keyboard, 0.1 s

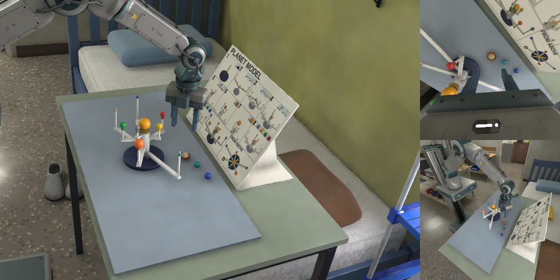R -9 727 1159, -1 100 -1, 96 1 -28, 52. Base. Camera 865, 5 56 83, 100 -9 0

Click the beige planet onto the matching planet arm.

> d2 f17 w2 q1
